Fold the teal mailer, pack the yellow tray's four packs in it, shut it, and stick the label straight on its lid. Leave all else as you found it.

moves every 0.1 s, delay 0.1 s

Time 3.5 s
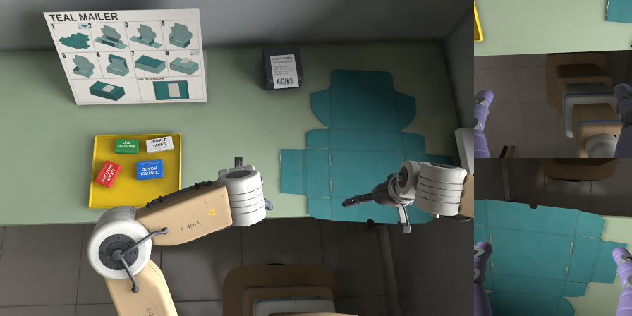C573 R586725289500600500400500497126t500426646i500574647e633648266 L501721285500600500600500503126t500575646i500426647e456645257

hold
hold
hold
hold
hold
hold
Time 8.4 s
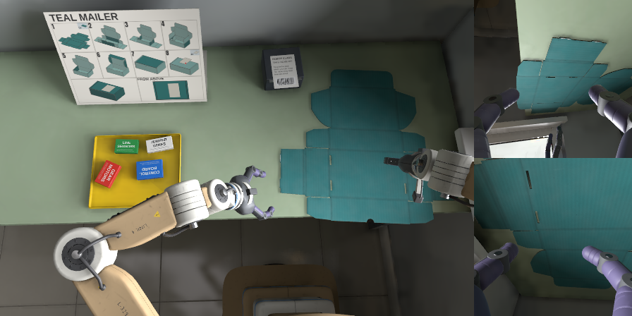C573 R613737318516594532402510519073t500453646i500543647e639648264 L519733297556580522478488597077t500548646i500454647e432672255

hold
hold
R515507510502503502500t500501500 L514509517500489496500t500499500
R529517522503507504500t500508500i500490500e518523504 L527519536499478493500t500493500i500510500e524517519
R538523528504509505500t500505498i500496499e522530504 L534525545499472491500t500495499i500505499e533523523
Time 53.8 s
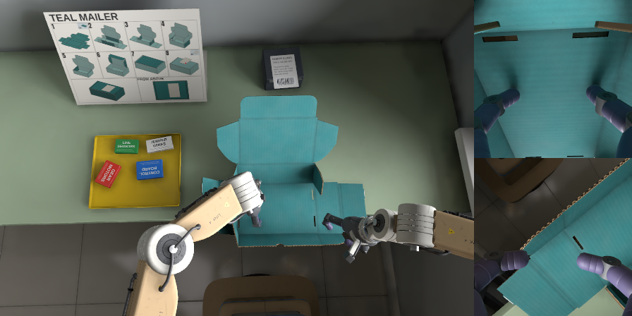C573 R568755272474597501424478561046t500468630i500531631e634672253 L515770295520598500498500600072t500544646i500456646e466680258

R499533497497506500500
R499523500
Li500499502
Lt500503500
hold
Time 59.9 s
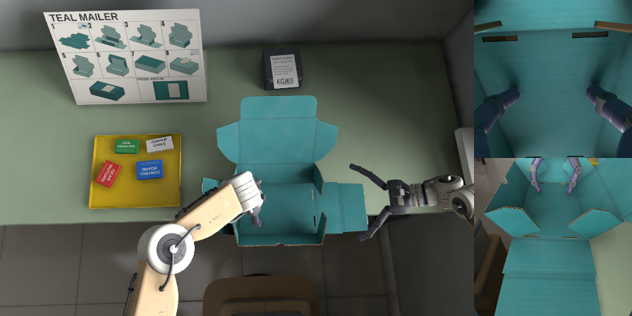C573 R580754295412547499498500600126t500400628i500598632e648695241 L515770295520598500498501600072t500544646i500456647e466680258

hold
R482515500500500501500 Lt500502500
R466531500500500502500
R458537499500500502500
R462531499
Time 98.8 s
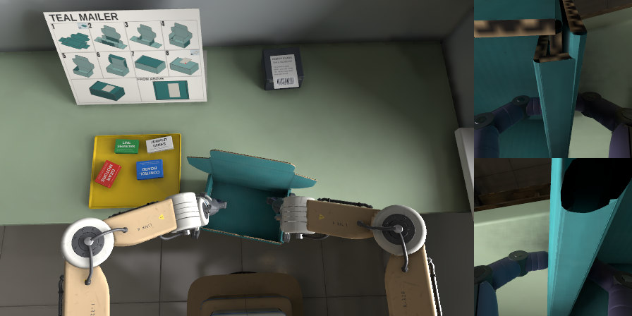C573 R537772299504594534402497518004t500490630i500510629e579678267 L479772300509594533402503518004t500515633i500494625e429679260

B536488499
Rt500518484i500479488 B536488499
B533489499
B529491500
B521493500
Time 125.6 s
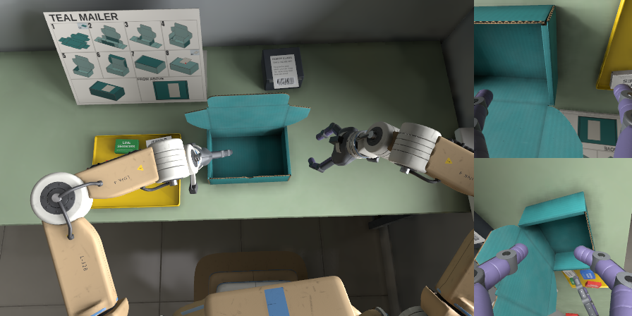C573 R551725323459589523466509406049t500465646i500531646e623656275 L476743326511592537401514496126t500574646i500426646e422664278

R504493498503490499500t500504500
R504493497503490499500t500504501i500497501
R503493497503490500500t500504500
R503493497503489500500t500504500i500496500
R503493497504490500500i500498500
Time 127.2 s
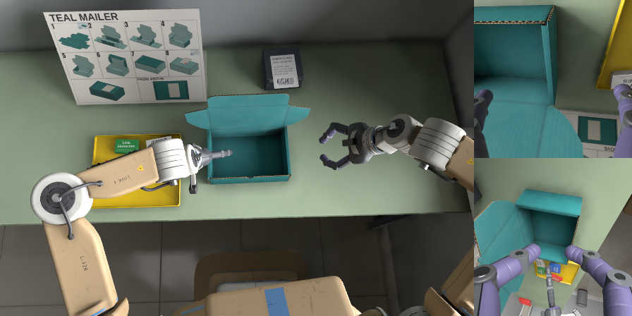C573 R555718322452586517503521402025t500479646i500520647e628655271 L476743326511592537401514496126t500574646i500426646e422664278

hold
hold
L487503501498502501500t500497500i500504500
L474506502496504502500t500497501i500506502
L468507501496505502500t500489503i500518505e483501493
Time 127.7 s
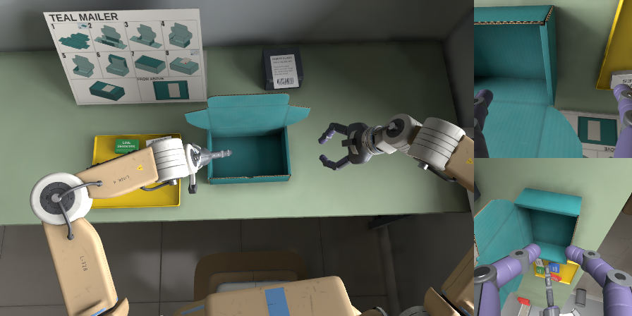C573 R555719321452586517504521402025t500479646i500521647e628655271 L476743326511592537401513497126t500574646i500426646e421664278

L467506500497506503500t500496500i500505500
L468503497498506502500i500501498
L468501495499505502500t500501498i500496497
L468500494500505502500t500499499i500500499
L468500494501505501500t500497499i500504499
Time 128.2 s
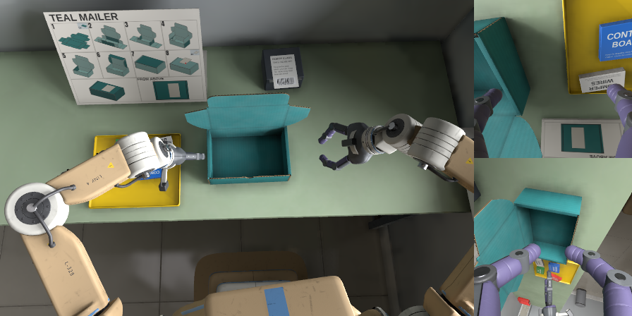C573 R555719321452586517504521402025t500479646i500521647e628655271 L458746326511595530401509506116t500567647i500435647e409665272

L468500493501505501500t500495500i500504500
L468500494500505501500t500495500i500504500
L468500494500505502500i500504500
L468500494501505502500t500492500i500505500
L468500493501505501500t500498500i500505500
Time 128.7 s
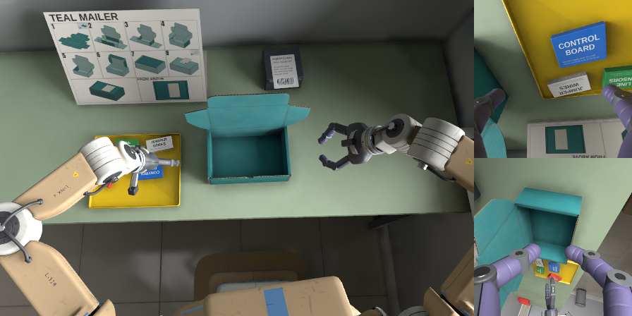C573 R554719321452586517504521402025t500479646i500521647e628655271 L441747323512595530402507516104t500561646i500440647e397667264

L469500493500505501500t500493500i500505500e485501484
L468500494500505501500t500499500i500505500e487501485
L468500494501505502500t500493500i500505500e487501484
L469501493502504502500t500499500i500505500
L470501492502504501500t500493500i500505500
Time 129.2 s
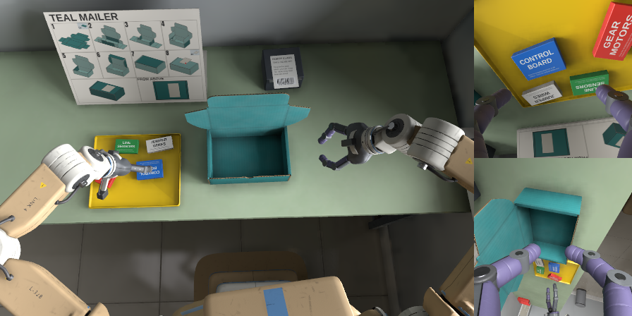C573 R554718321452586517504521402025t500479646i500521647e628655271 L426748320513595530403505524092t500555646i500447647e388668254

L473502491504504500500t500499500i500505500
L475505489507504499500t500492500i500505500
L478507487509504498500t500499500i500504500
L479507487510504498500t500493499i500505500
L479507487510504498500t500499499i500504500
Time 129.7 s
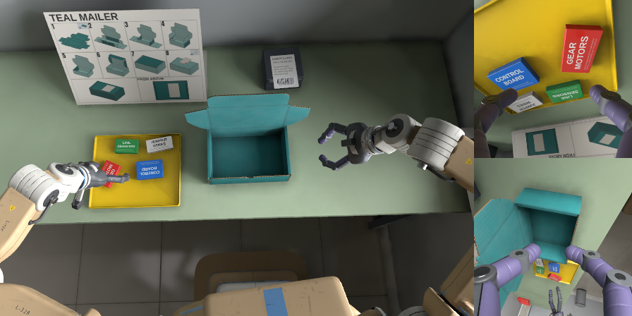C573 R554718321452586517504521402025t500479646i500521647e628655271 L410750315516591538406503533076t500547647i500454647e379674239

L479508486510504497500t500498500i500505500
L481508486510504497500t500498500
L482507487510503497500t500496500i500505500
L489503492507502498500t500488499i500516498
Lt500497500i500505500
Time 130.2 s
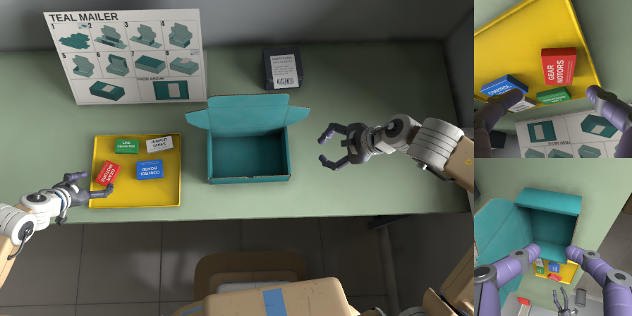C573 R554718321452586517504521402025t500479646i500521647e628655271 L400755310522583550408501539068t500544646i500460647e374682220

Li500496500
L501498500i500491501
Lt500502500
L502502502
L505515510
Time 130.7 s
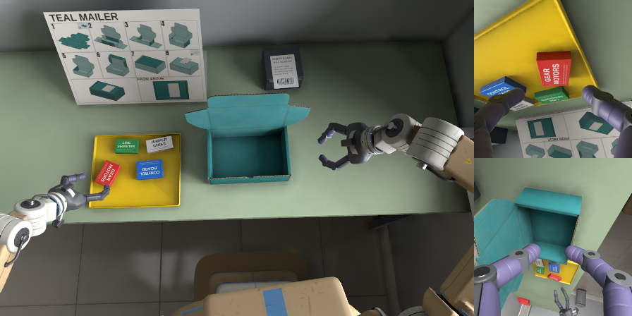C573 R554719322452586517504521402025t500479646i500521647e628655271 L398755309524581554409500541062t500540646i500461647e373683218

L507525517500499501500t500498500i500503500
L507526517t500494500i500508499
L507521514t500499500i500502500
L505516510
L504511507t500502500
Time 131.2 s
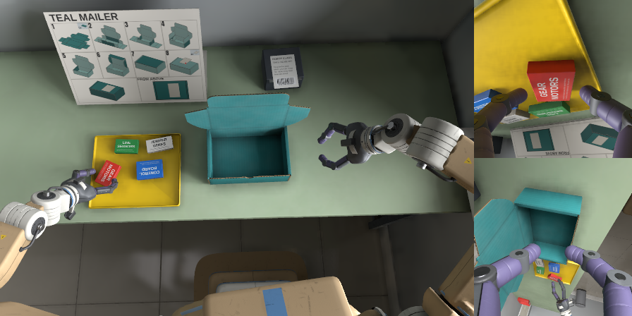C573 R554719322452586517504521402025t500479646i500521647e628655271 L401766316523581553408500540055t500537646i500465646e375683229

L503505503i500498500
hold
hold
Lt500492500i500508500
Lt500498500i500503500
Lt500494499i500510498
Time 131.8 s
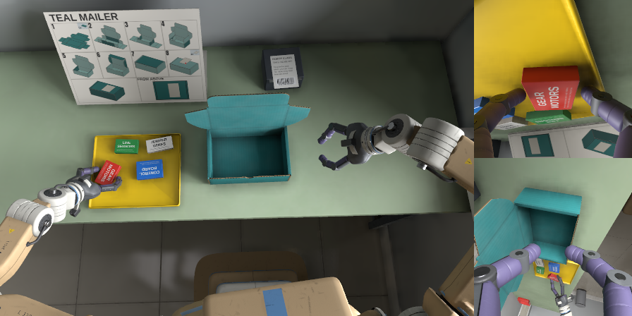C573 R554718321452586517504521402025t500479646i500521647e628655271 L402770318523581554408500540059t500538646i500463646e376684232

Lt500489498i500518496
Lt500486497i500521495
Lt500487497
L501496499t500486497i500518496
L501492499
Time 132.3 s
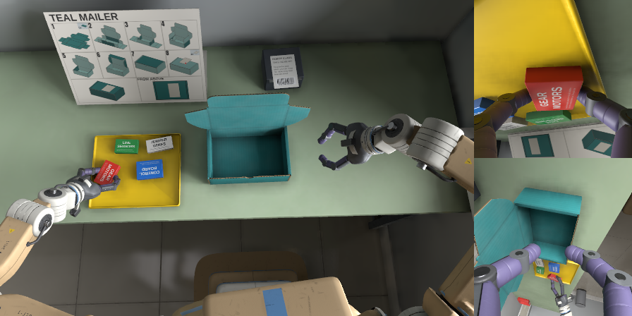C573 R554719321452586517504521402025t500479646i500521647e628655271 L402770318523581554408500540043t500532645i500472645e376684232

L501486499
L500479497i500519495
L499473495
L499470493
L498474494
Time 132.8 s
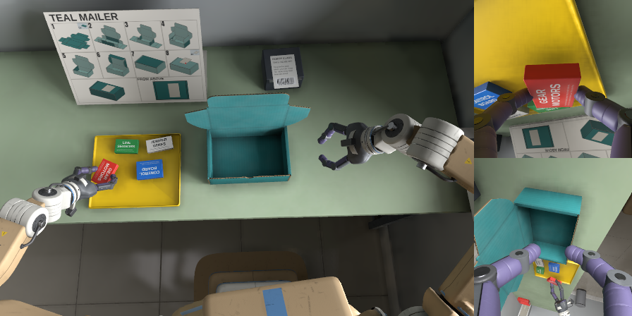C573 R554719321452586517504521402025t500479646i500521647e628655271 L401762317523581554408500540042t500530645i500471646e375682229

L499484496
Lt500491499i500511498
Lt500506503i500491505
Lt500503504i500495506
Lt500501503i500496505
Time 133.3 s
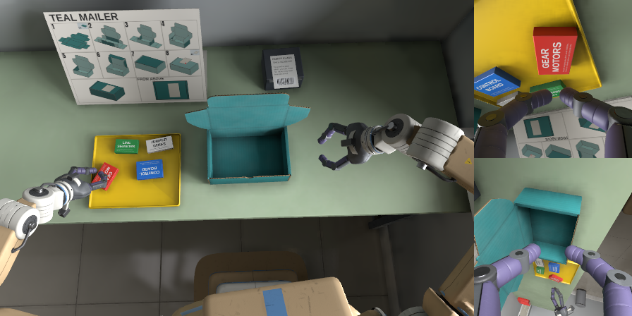C573 R554719322452586517504521402025t500479646i500521647e628655271 L401756316523581554408500540008t500516643i500491642e374681226

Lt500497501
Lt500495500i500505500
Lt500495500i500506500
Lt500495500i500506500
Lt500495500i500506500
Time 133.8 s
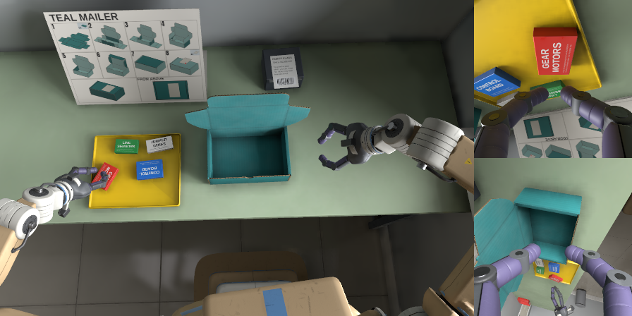C573 R554718321452586517504521402025t500479646i500521647e628655271 L401756316523581554408500540010t500515646i500489647e374681226

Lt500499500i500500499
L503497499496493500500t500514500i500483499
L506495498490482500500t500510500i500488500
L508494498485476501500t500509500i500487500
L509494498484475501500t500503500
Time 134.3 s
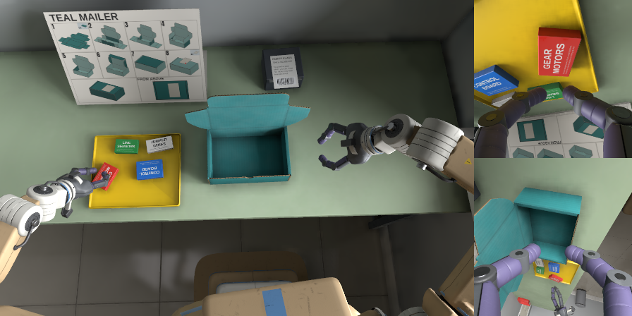C573 R554718321452586517504521402025t500479646i500521647e628655271 L401755316520583552406502533016t500519646i500486646e375680229

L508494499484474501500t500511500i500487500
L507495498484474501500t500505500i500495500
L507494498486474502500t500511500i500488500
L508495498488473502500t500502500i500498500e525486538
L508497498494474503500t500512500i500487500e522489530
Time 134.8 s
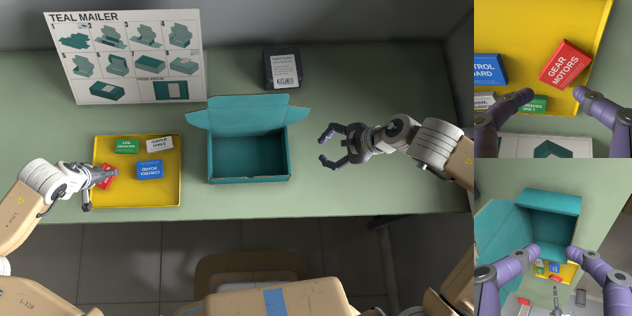C573 R554719322452586517504521402025t500479646i500521647e628655271 L404754314498596529402503482042t500530646i500471647e383674247

L508499497500474506500t500502500i500498500e519489523
L508500495506475508500t500512500i500487500e518488519
L509501495510474510500t500501500i500497500e522488522
L509502496512474510500t500513500i500486500e530487527
L509502497512474510500t500502500i500497500e537488531
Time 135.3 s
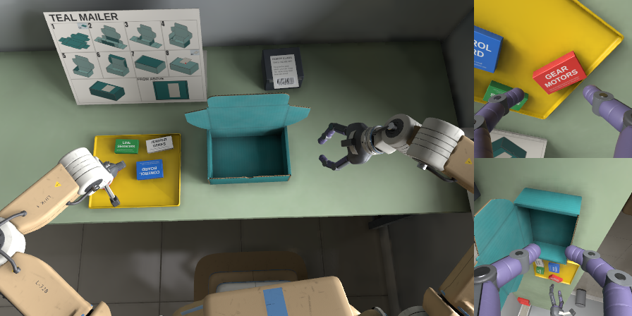C573 R554718321452586517504521402025t500479646i500521647e628655271 L408754313475594525421496439066t500542646i500459647e393667259

L508502497511475510500t500511500i500489500e546489533
L508502496511475511500e554490533
L506500497509481508500e545494524
Le523498511
hold
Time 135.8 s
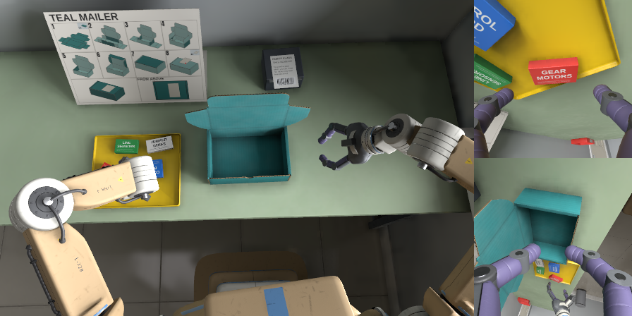C573 R555719322452586517504521402025t500479646i500521647e628655271 L411755312448581527454500411088t500553647i500448647e415662274

hold
L499500499500500500500
L500499499
L497503500
L489515504
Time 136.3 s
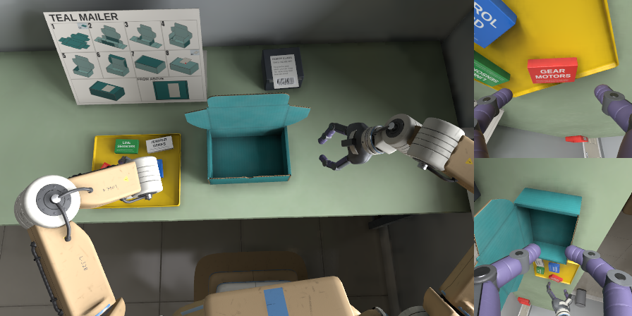C573 R554719321452586517504521402025t500479646i500521647e628655271 L411755312447581526455500410089t500553647i500448647e416661275

L481526507t500499500i500501500
L481527507
L485522506t500497500
L489517504t500493500i500507500e490520498
L491512503t500499500i500501500e488521497
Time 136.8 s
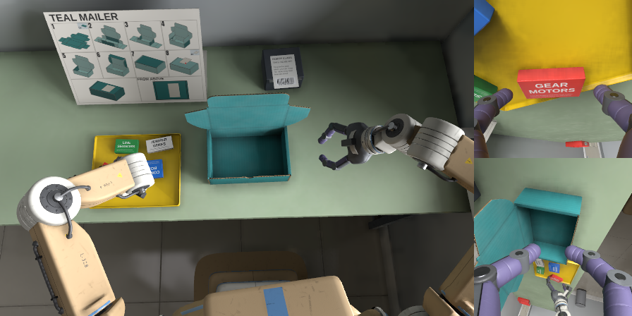C573 R554719322452586517504521402025t500479646i500521647e628655271 L403766315447581526456499410087t500552647i500448647e413670276

L495505501e495511499
Le500504501
Li500498500
Lt500493500i500505500
Lt500499500i500503500
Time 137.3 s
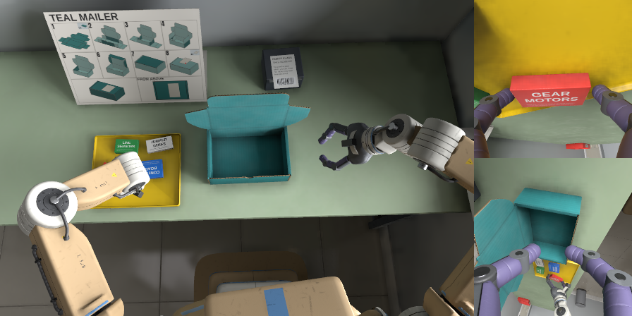C573 R555718321452586517504521402025t500479646i500521647e628655271 L401770317447581526455500410084t500551647i500451647e410675274

Lt500494500i500511500
Lt500491499i500519499
L500498498t500487499i500522498
L500494498t500488499i500519498
L500487498t500485498i500520497
